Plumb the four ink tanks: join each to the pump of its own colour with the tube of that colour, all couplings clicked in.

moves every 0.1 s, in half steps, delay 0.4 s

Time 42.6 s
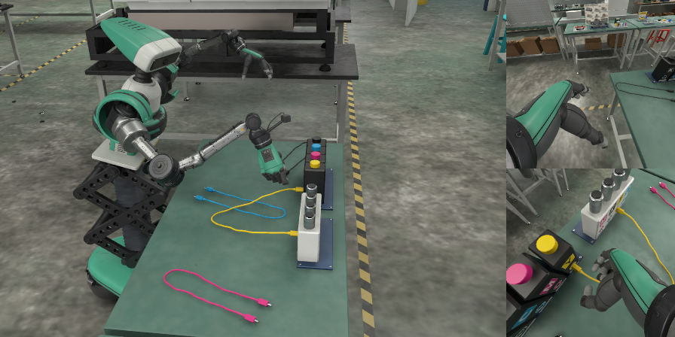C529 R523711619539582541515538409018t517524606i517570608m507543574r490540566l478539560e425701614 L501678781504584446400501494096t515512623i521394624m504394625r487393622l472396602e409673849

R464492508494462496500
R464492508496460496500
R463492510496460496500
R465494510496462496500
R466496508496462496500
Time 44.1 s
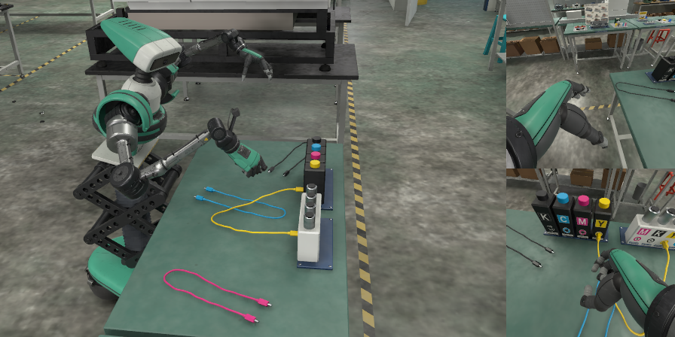C529 R493708627496586551592522469018t517524606i517570608m507543574r490540566l478539560e398702600 L501679781504584446400501494096t515512623i521394624m504394625r487393622l472396602e409673849

R469510510502460494500
R469510508502460494500
R469510510502462496500
R469512510502462496500
R471512510502460494500
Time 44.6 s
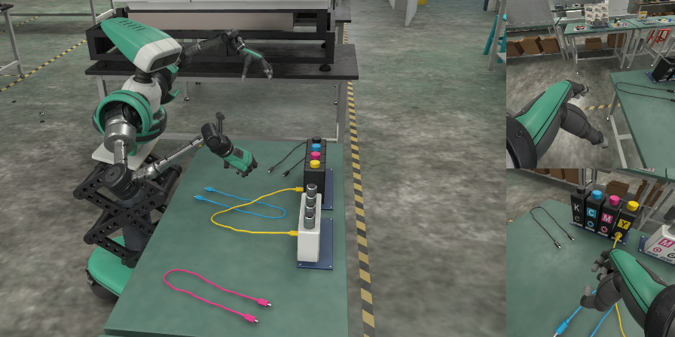C529 R483710629485587547599516502018t517524606i517570608m507543574r490540566l478539560e392702599 L501678781504584446400501494096t515512623i521394624m504394625r487393622l472396602e410673849

R473514511504460494500
R473514511504462496500
R471514508504462496500
R474514507504462496500
R474514507504460496500
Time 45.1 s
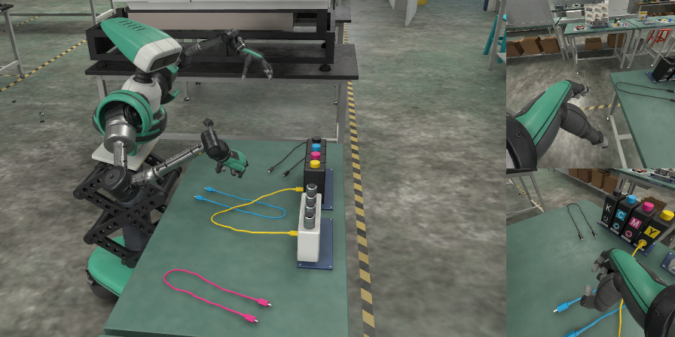C529 R475713632473587541592511537018t517524606i517570608m507543574r490540566l478539560e391704600 L501679781504584446400501494096t515512623i521394624m504394625r487393622l472396602e410673849

R476516507504460496500
R477518509504462496500e508494498
R477520509506462498500e506488496
R475522509506462498500e504488496
R473526511504466498500e500492496
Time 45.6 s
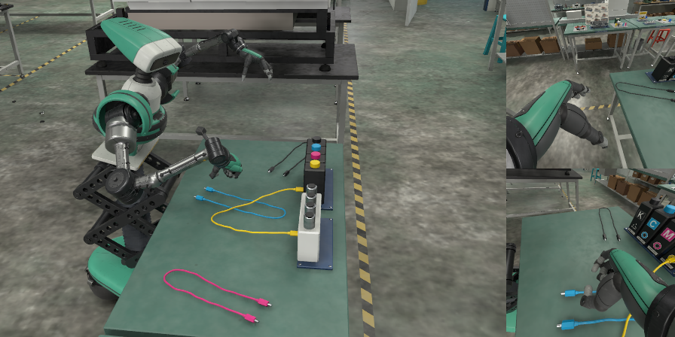C529 R468717633463587533574505567018t517524606i517570608m507543574r490540566l478539560e393707602 L501679781504584446400501494096t515512623i521394624m504394625r487393622l472396602e410673849

R473538511502480498500e482494493
R473544511
R480532507
R490514501
hold
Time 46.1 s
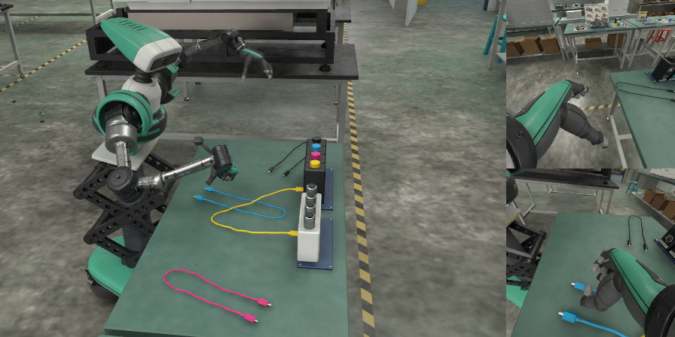C529 R461723636456587524548501588018t517524606i517570608m507543574r490540566l478539560e394706601 L501679781504584446400501494096t515512623i521394624m504394625r487393622l472396602e410673849

hold
R500500500
hold
R500502500t500502500i500497500
R502516500t501505500i501495500
R502532498500498500500
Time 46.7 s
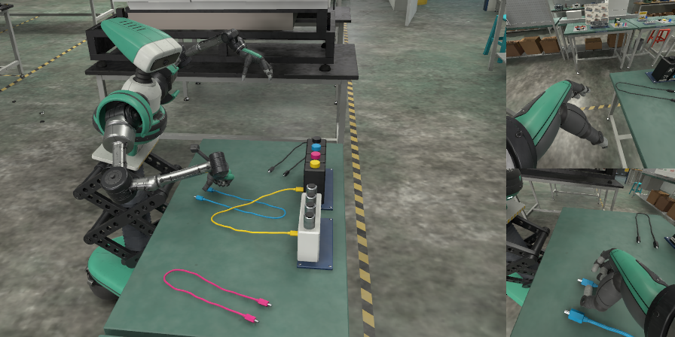C529 R458729637456587524548500588018t517524606i517570608m507543574r490540566l478539560e389705600 L502679781504584446400501494096t515512623i521394624m504394625r487393622l472396602e410673849

R500536498t500503500i500495500
R498528498t500502500i500495500
R498516496i501495500
R498508494500500500500t500502500i501495500
R496508494t499503501i500496501
Ri499501501
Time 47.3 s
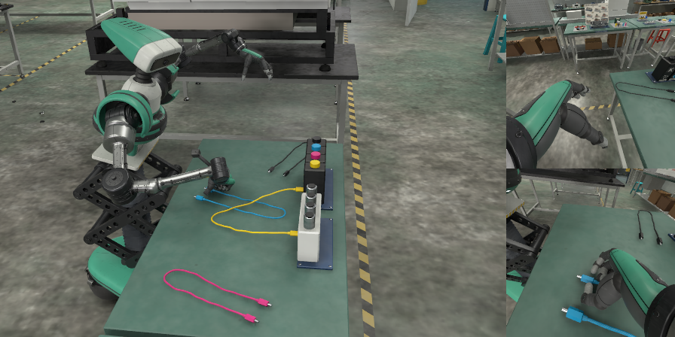C529 R458734636456587523547500588011t518528606i518565608m507543574r490540566l478539560e389707601 L502679781504584446400501494096t515512623i521394624m504394625r487393622l472396602e410673849

Rt500506498i501494497m500500499r500500499l501500499
Rt501513494i503487493m500500497r500500497l501500497
Rt502518490i504482489
Ri502483490m500500497r500500497l501500497
Rm500500497r500500497l501501497
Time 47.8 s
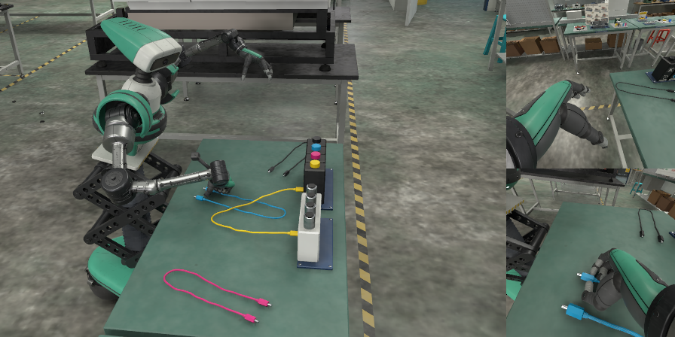C529 R458736636456587523547500588005t518532606i518560608m507543574r490540566l478539560e389707601 L501679781504584446400501494096t515512623i521394624m504394625r487393622l472396602e410673849

Rt501517491i503484491m500500497
Rm500500497r500500497l500500498
Rm500500497l500500498
R500504500m500500497r500501497l500500498
R500502500
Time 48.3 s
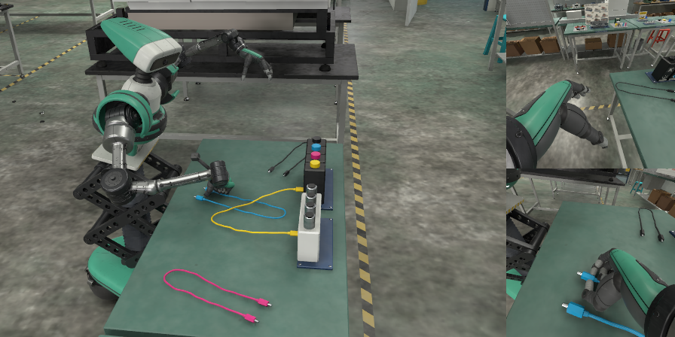C529 R458736635456587523547500588002t519534605i519557606m507544570r490540562l479539556e388707601 L501679781504584446400501494096t515512623i521394624m504394625r487393622l472396602e410673849

R500494500m500500497l500501498
R502486500
R508474502500508502500t501516491i503485492m500501498r499501499
R514468505498514502500t500511494i502489495l500501499
R510476503t500507496i501492497m500501499r500501498
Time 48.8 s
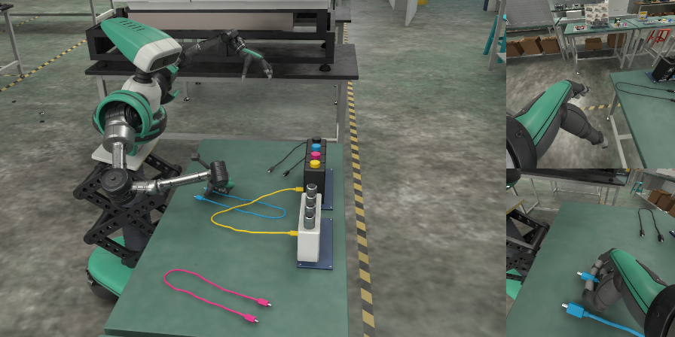C529 R458736635456587523547500588002t519534605i519557606m507544566r490541558l479540553e388707601 L501679781504584446400501494096t515512623i521394624m504394625r487393622l472396602e410673849

Rr500501499l500501499
Rr500502499l500501500
hold
R500498500500502500500
R508486502500508500500
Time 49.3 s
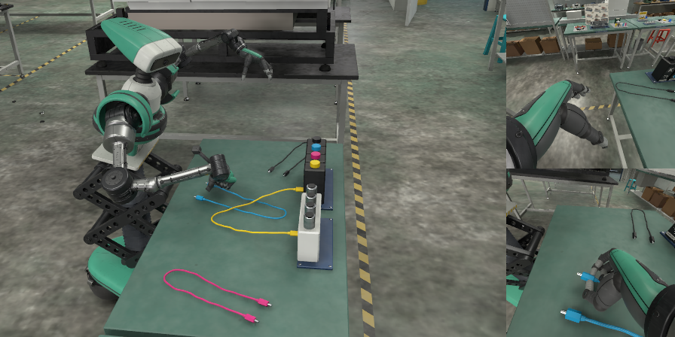C529 R460731636457587525552501585002t518534606i518558607m507545563r490542556l478541551e389706600 L501678781504584446400501494096t515512623i521394624m504394625r487393622l472396602e410673849

R514474505498516500500
R518474505496526502500
R516480503496534504500
R516482503496538504500
R518482505494538504500
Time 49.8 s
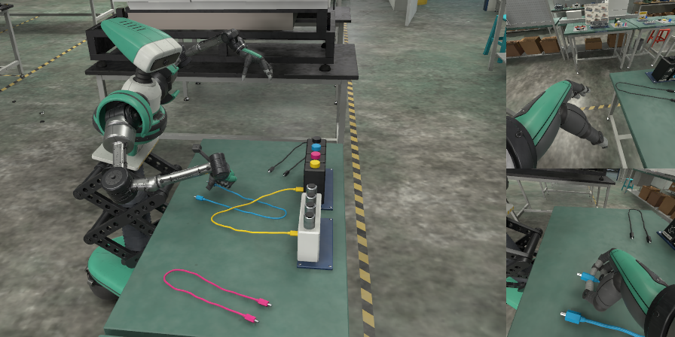C529 R461729636458586527555501583003t518534606i518558607m507545562r490543555l478542551e389706600 L501678781504584446400501494096t515512623i521394624m504394625r487393622l472396602e410673849

R520484505496538504500
R520484505496538504500
R522486503496540504500
R522486505496538504500
R522488505498538504500
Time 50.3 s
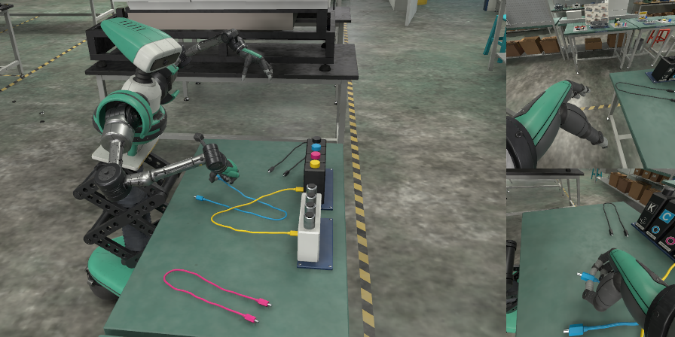C529 R466723638464587535578507562003t518534606i518558607m507545562r490543555l478542551e385701598 L501678781504584446400501494096t515512623i521394624m504394625r487393622l472396602e410673849

R524490507498538506500
R526492507498538506500
R526492507498538504500
R526494507498538504500
R528494508500538506500
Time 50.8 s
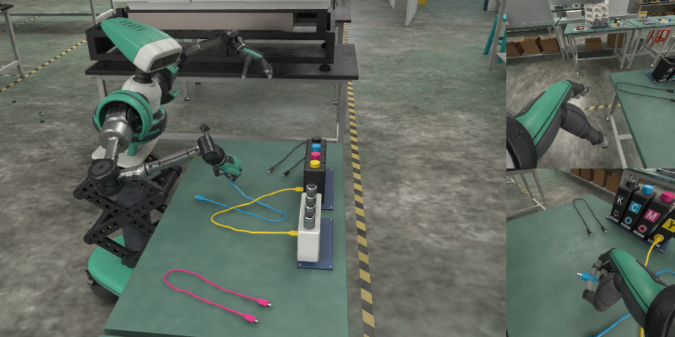C529 R472720639474587543594512531003t518534606i518558607m507545562r490543555l478542551e382696596 L501679781504584446400501494096t515512623i521394624m504394625r487393622l472396602e410673849

R530496508500538506500
R530496510500538506500
R527498512500538506500
R528498510500540506500
R528498510502540506500
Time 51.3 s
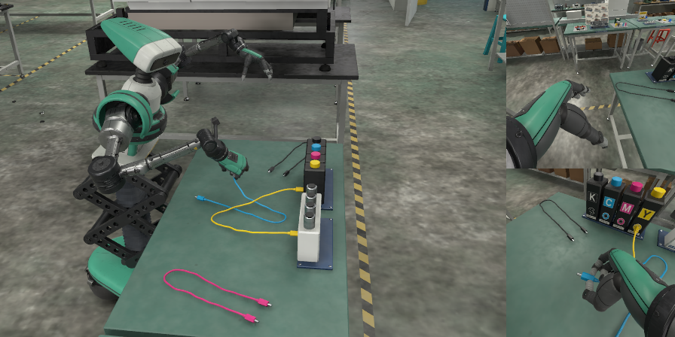C529 R480719641485586549598518497003t518534606i518558607m507545562r490543555l478542551e382693596 L501678781504584446400501494096t515512623i521394624m504394625r487393622l472396602e410673849

R530498510502538504500
R530500510502538504500
R530502508502538506500
R530502508502538506500
R530502508502538506500
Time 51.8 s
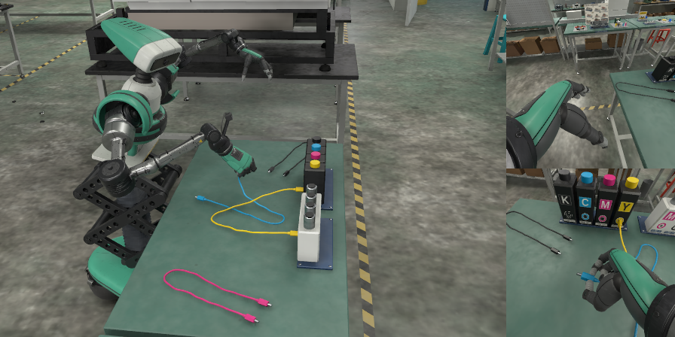C529 R488718644498585552590524464003t518534606i518558607m507545562r490543555l478542551e389697597 L501678781504584446400501494096t515512623i521394624m504394625r487393622l472396602e410673849

R530502510504538504500t502509495i502490494
R532504510504538504500t502507496i502492495
R532504508504538504500
R532504508504538504500
R530504508504538504500i501492496
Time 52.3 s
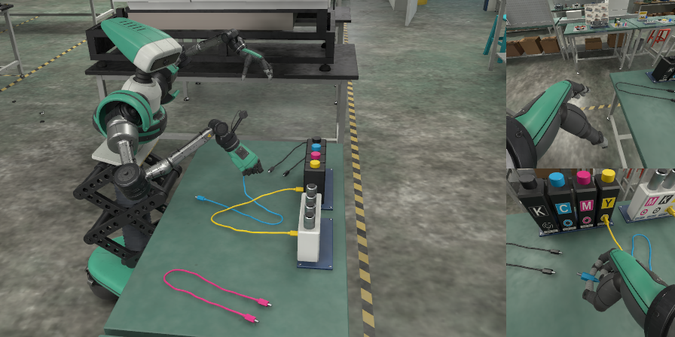C529 R496719646512584552571529436003t518534606i518558607m507545562r490543555l478542551e400703601 L502679781504584446400501494096t515512623i521394624m504394625r487393622l472396602e410673849

R530506508504538504500
R530506508506538502500
R530506508506538502500
R528508506506538502500
R528508506504538502500
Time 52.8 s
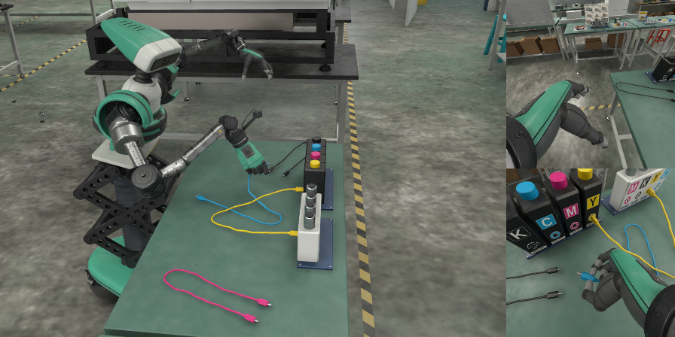C529 R505720648527583549544534417003t519534606i519557607m507545562r490543555l478542551e411707608 L502679781504584446400501494096t515512623i521394624m504394625r487393622l472396602e410673849

R528508504504538502500e535500528
R528508504506538500500
R528510504506538500500
R526510503506536500500
R516506503504522500500
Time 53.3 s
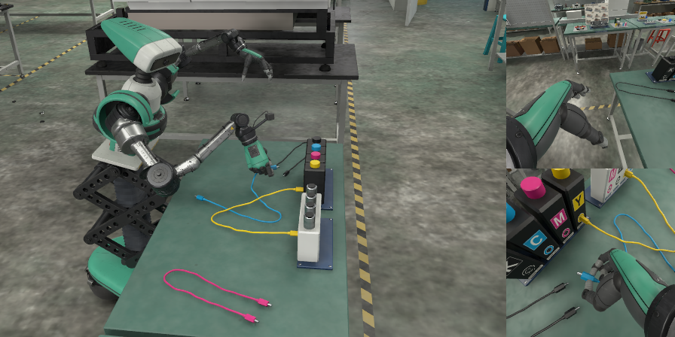C529 R513722649541581541513540409003t519534606i519557607m507545562r490543555l478542551e421710616 L502679781504584446400501494096t515512623i521394624m504394625r487393622l472396602e410673849

hold
R500498500500502500500
hold
hold
R516502497
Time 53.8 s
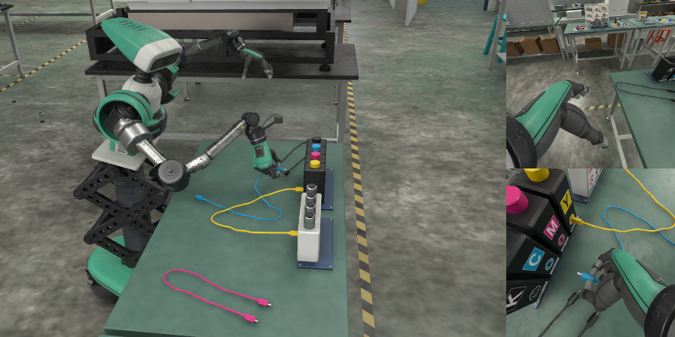C529 R520724650550580533488544411003t519534606i519557607m507545562r490543555l478542551e429711623 L502679781504584446400501494096t515512623i521394624m504394625r487393622l472396602e410673849

R530504496500502500500t500506497i501494497
R530504498t500505498
R520504499t500506497i501493497
R510502499t500504498i501495498
R504500500
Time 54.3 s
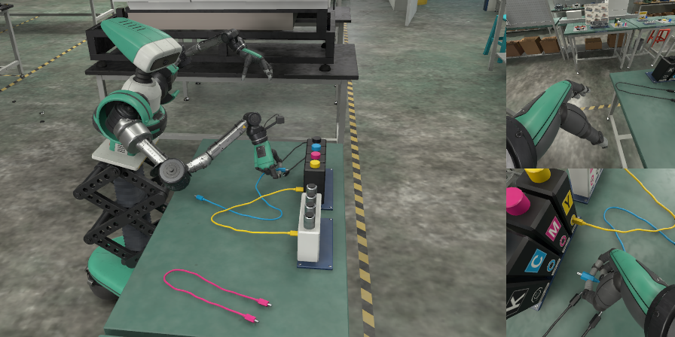C529 R522724649550580532488544411003t519534606i519557607m507545562r490543555l478542551e430710624 L501678781504584446400501494096t515512623i521394624m504394625r487393622l472396602e410673849

hold
hold
hold
R516500499
R532502496t501504498
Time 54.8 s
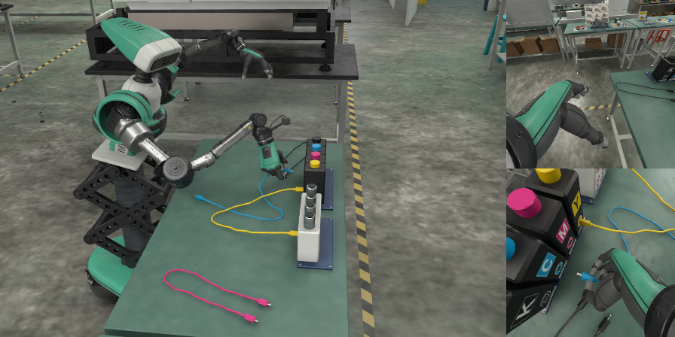C529 R526725649551580532487544411003t519533606i519558607m507545562r490543555l478542551e433709627 L501678781504584446400501494096t515512623i521394624m504394625r487393622l472396602e410673849

R538502496
R532502498t501505497
R522500497t501506497i501493497
R514498499t500504498i500495498
R508498498
R508498500i501496498
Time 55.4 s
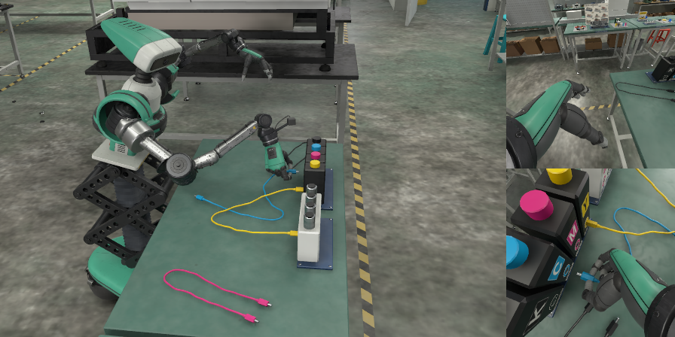C529 R531726648550580532487544411003t519533607i519558607m507545562r490543555l478542551e436707629 L502679781504584446400501494096t515512623i521394624m504394625r487393622l472396602e410673849

R508498500
R510498501
R508498498
R506498500
Rt501505497i501494497
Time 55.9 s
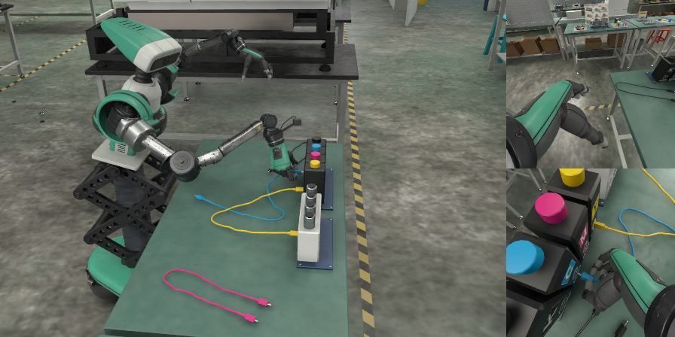C529 R535726648550580532487544411003t519533607i518558607m507545562r490543555l478542551e438706632 L502679781504584446400501494096t515512623i521394624m504394625r487393622l472396602e410673849

Rt502506497i501493497
Rt501507496i501492496
Rt500509496i501491496
Rt500512494i502488494m500500501
R504500500500502502500t502518490i504483490r500500501
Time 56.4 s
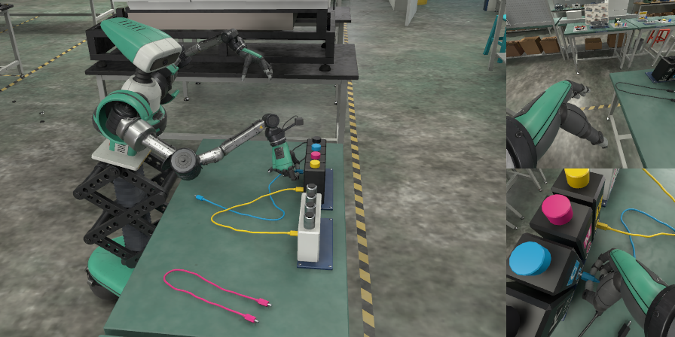C529 R537726648551580532487544411003t518533606i519558607m507545562r490543555l478542551e439705633 L501678781504584446400501494096t515512623i521394624m504394625r487393622l472396602e410673849

R506498500500504504500
R510498501500504506500t502519489i504482489
R514498499502506506500
R516496499502506504500m500500499r500500499
R518496499500504502500
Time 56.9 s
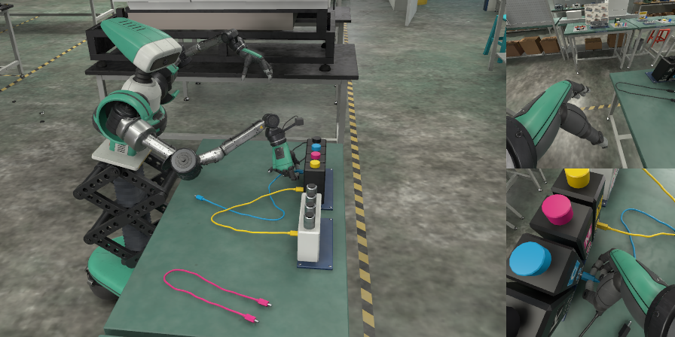C529 R537726648550580532486544411002t518534606i518557607m507545563r490543556l478542551e439705633 L501678781504584446400501494096t515512623i521394624m504394625r487393622l472396602e410673849

R518496501
R512496501
R506496500500498498500
R504498500500496496500
hold
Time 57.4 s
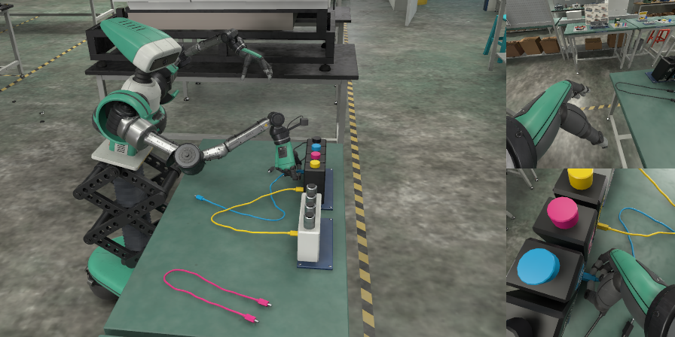C529 R539726648548582530480544412001t515535605i518558607m507545563r490543556l478542551e443702637 L501678781504584446400501494096t515512623i521394624m504394625r487393622l472396602e410673849

hold
R504498502500498500500
Li499500500m500507500r500502500
Li497500500m500533494r500520501l501508504
Li495500500m501555473r501551487l503537506
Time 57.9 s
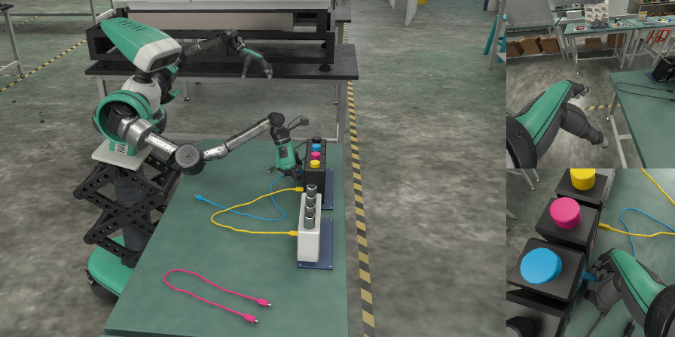C529 R539725648549582530481544412001t515535605i518558608m507545562r490543556l478542551e442702636 L501678781504584446400501494096t515512623i521394624m504394625r487393622l472396602e410673849

Li495500500m502550457r502562457l507561486
Lm502527461r502541448l506553460
Lr502514463l504526456
Lm500503492r501501487l500503474
Lm500500495l500500492
Lm500500496r500500496l501500495
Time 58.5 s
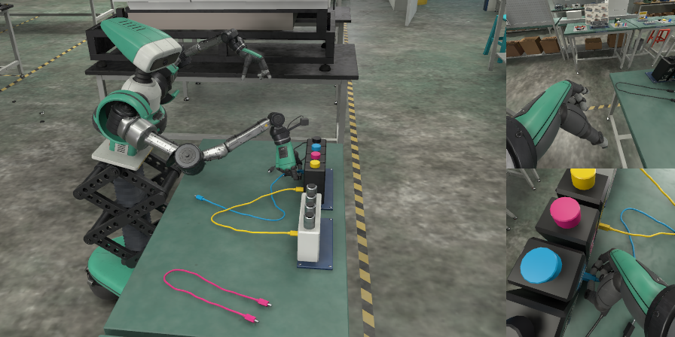C529 R539725648549582530482544412001t515535605i518558608m507545562r490543556l478542551e442702636 L501678781504584446400501494075t515512623i516395624m505449599r488446606l475436607e410673849

hold
Lr500500498l500500498
Lr500500499l500499499
hold
hold
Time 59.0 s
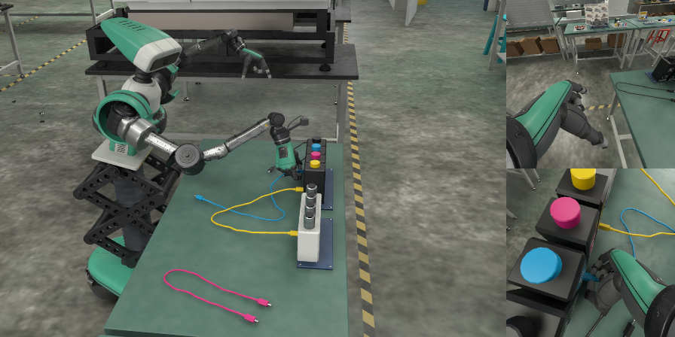C529 R539725648549582530482544412001t515535605i518558608m507545562r490543556l478542551e442702636 L501678781504584446400501494072t515512623i515395624m506456575r490460569l479462562e410673849

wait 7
Rt504517490i504482489 L500502498500510500500t500497501i500509502
Rt503510496i502489493m500499503r500499502l500499501 L498502494500520500500t500491502i500514502
R504496500t502498500i500503499m500498507r500498506l501498505 L495506490500528500500t500489501i500516497
R502496500t501491502i498512500m500499507r500496507l501497506 L493508486502534500500t500488500i500512492
R502494502t501489502i498513500m500500506r500498507l501498506e500492494 L491510481502536500500t500491497i500511485
R498490502t501490502i499510500m499501506l500499504 L489510477500538500500t500491492i501510486
